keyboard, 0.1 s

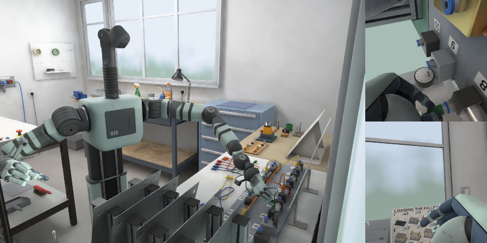R -381 312 620, 91 41 1, 21 -46 -86, 17, tips 13 19 105, 13 60 105, 5 37 62, -8 34 55. L 343 550 868, 73 63 -26, 27 9 96, 1, tips 14 -30 104, 13 -50 105, 6 -38 53, -9 -37 47. Base. Camera 632, 0 25 97, 100 1 0

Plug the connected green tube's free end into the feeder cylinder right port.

R> x1 L> x1
